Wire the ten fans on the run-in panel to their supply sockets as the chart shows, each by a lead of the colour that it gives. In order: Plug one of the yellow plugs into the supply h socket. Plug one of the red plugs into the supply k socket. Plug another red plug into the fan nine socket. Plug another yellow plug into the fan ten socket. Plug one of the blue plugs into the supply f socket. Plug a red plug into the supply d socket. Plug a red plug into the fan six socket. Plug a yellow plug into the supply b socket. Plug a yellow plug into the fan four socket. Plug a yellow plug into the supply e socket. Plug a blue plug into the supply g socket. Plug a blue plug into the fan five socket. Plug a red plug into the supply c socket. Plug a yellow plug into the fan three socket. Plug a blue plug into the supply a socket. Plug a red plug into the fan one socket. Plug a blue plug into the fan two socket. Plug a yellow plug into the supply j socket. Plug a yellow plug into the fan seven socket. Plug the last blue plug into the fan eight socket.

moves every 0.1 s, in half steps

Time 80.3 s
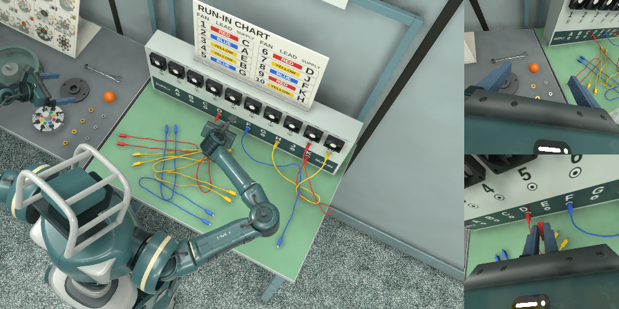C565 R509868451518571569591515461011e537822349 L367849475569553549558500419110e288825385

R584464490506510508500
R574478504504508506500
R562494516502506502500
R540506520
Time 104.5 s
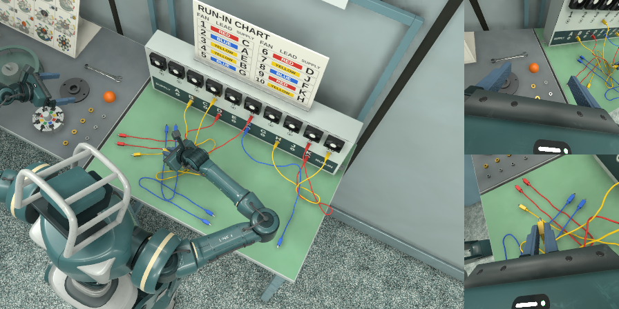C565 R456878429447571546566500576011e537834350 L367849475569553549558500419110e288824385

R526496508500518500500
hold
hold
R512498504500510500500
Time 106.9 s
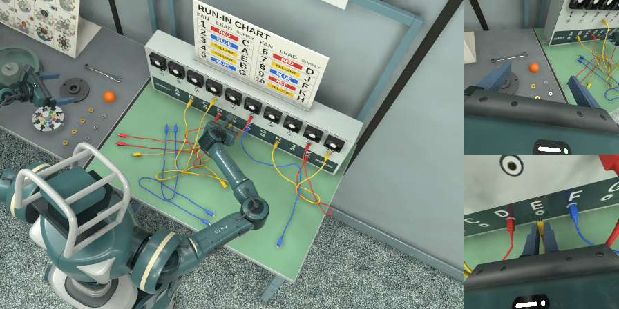C565 R512888461531571563589501455011e530840361 L367849475569553549558500419110e288824385

hold
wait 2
R506500504
R510500508
R510500512
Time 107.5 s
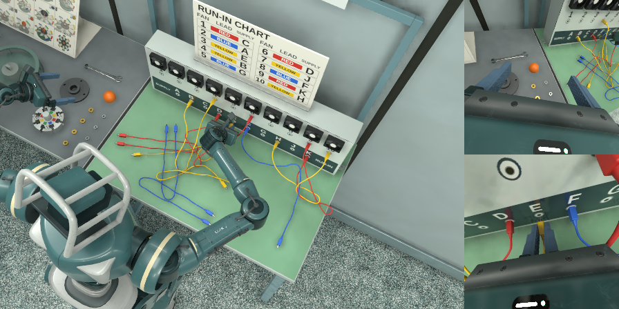C565 R513888462531571563589501455011e530840361 L367849475569553549558500419110e288824385

R508500516
R508500518
R510500516
R510500516
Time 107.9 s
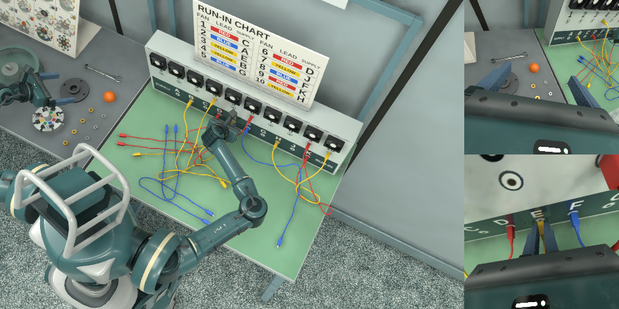C565 R514888465531572563589501455011e529840363 L366849474569553549558500419110e288824385

R512500516
hold
hold
R504500504
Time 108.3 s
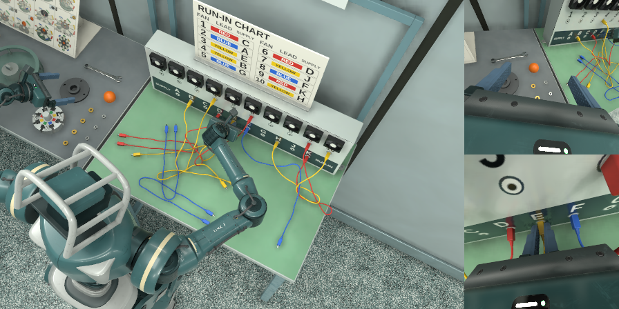C565 R514888466531572563589501455011e529840363 L366849474569553549558500419110e288824385

R502500498
R500500496
hold
hold
R500500498500502500514
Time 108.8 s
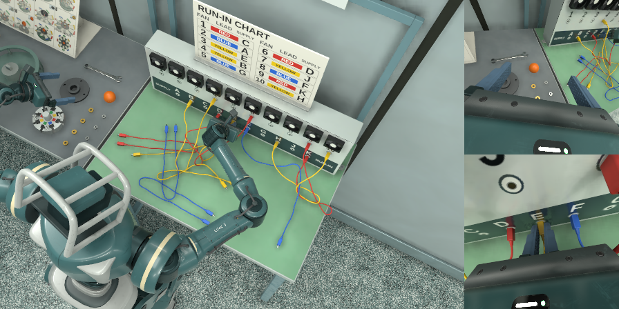C565 R514888466531571563589501455011e529841363 L367849475569553549558500419110e288824385

R500500498500502500513
hold
hold
R500498498
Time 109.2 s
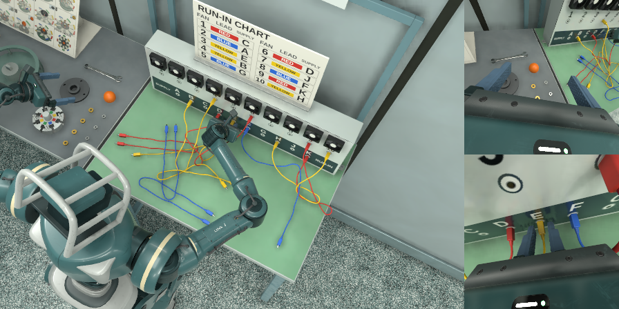C565 R514888465532571563589501455024e529841363 L367849475569553549558500419110e288824385

R496490492
R490478482
R480460468
R466446454498498500500e518468478
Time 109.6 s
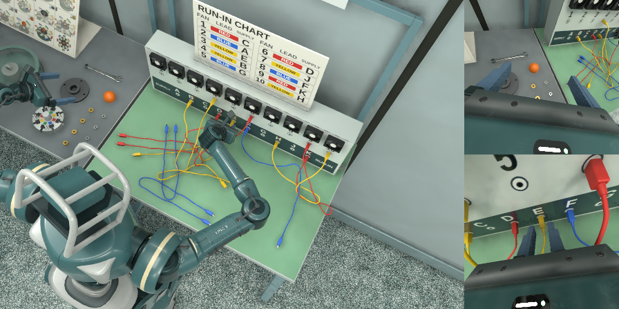C565 R511882460532571563589501455024e531839361 L367849475569553549558500419110e288824385

R446442448496488500500e516464480
R428450446496478502500e514468480
R410468450494470502500e508480488
R396484458492466502500
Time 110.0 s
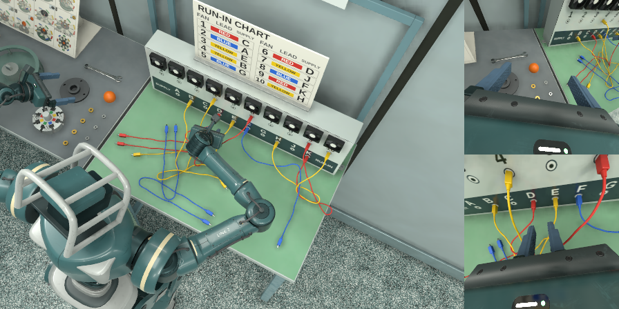C565 R497873450522573565595500468024e534832357 L367849475569553549558500419110e288824385

R390506474496466502500
R390522484500464500500
R392534492504464500500
R398540496506468500500e478528530
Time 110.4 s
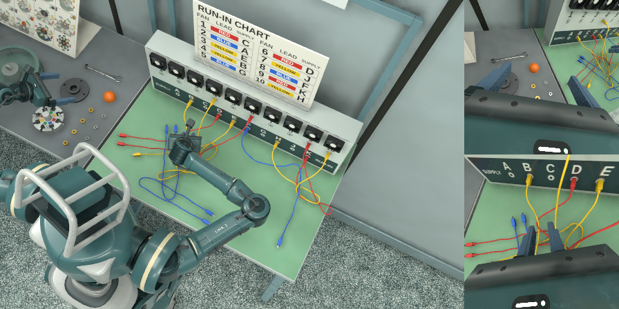C565 R471877446503572569600500496024e531835362 L367849475569553549558500419110e288824385

R422548504506476500500e480526526
R448552510504484500500
R476534508
hold
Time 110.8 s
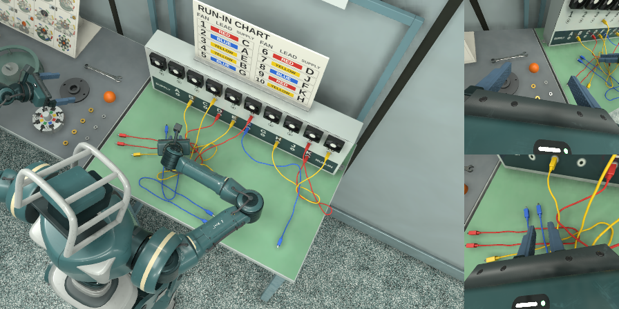C565 R462886447496571570600500506024e526841366 L367849475569553549558500419110e288824385

hold
R502500500
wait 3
R502500500
R502500500500498500500
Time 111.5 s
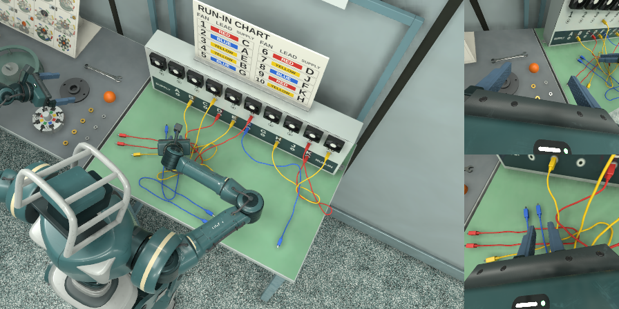C565 R462886447496571570600500506024e526841366 L367849475569553549558500419110e288824385

hold
hold
hold
R494514528500502500500
R490528556500504500500
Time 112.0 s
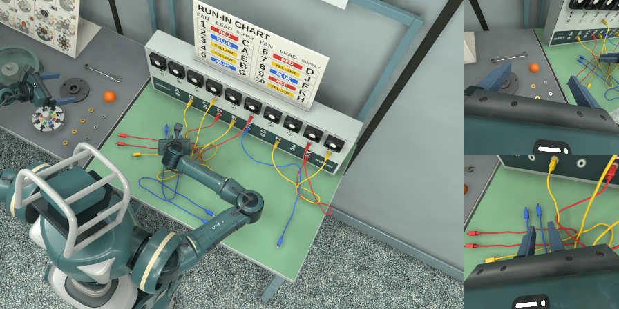C565 R462887449496571570600500506024e525841367 L367849474569553549558500419110e288824385

R488540564500504500500
R490542556500504502500
R492540544500504502500
R494534534
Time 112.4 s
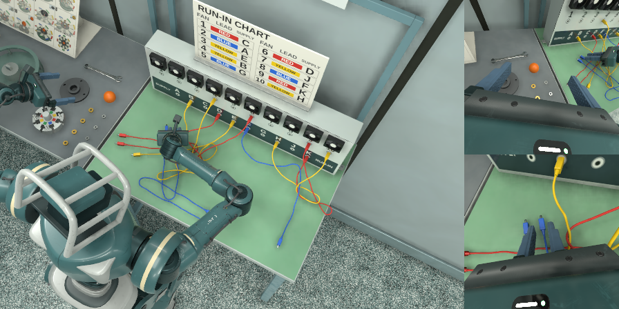C565 R460895461497571570600501503024e518847374 L367849475569553549558500419110e288824385

R496526522
R500516512
R500508504
hold
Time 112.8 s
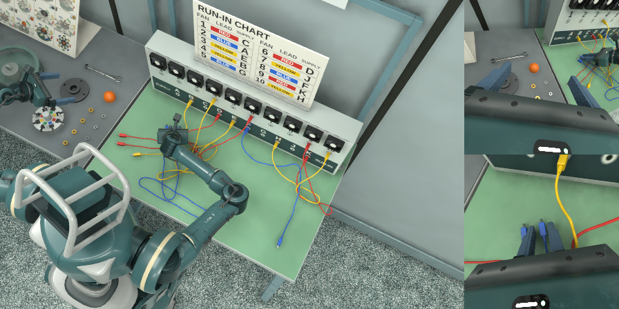C565 R459899465498571570600501502024e515849375 L367849475569553549558500419110e288824385

hold
R500502500500500500476
hold
hold
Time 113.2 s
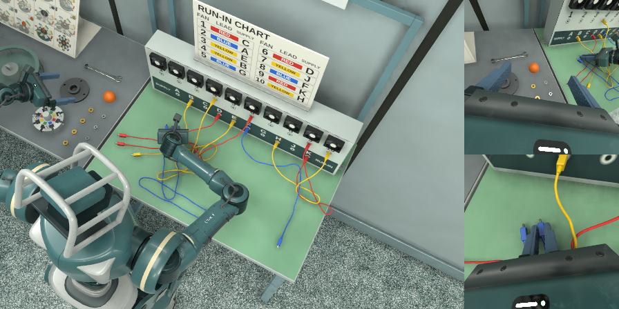C565 R459899465498571571600501502011e515849375 L367849475569553549558500419110e288824385

hold
hold
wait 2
R498488496e504484502
R500470490e508478500
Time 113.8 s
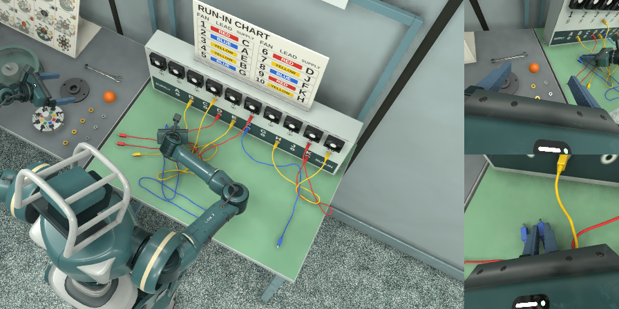C565 R459898464498571570600501503011e516848376 L367849475569553549558500419110e288824385

R510444476500504500500e520472490
R518430456500506500500e532466478
R532432434498510500500e542462466
R540442418496514500500e546466456
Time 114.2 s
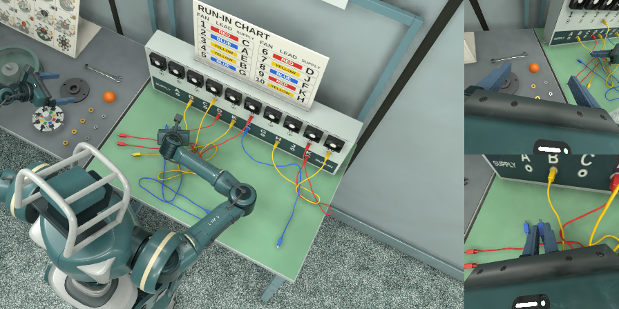C565 R463885455501571570600501498011e522841371 L367849475569553549558500419110e288824385

R546454406494516500500e546474448
R548464406494516500500e546478442
R546476424496514500500e536482448
R540484446498510500500
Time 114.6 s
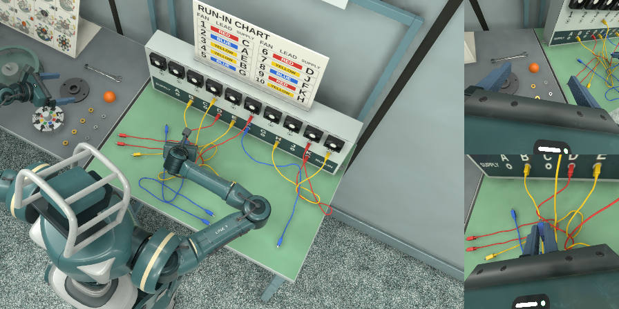C565 R473877437508573568599501487011e532836359 L367849475569553549558500419110e288824385

R524492472498506500500
R508498490
hold
hold
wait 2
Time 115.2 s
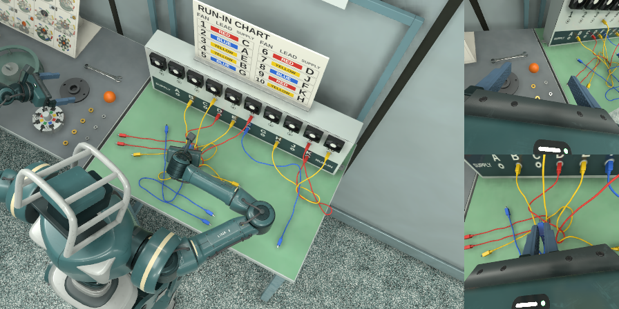C565 R476876433510574567599501485011e534835356 L367849475569553549558500419110e288824385

R518496484498502500500
R540490468498506500500
R570488460500512500500
R592490464500514500500
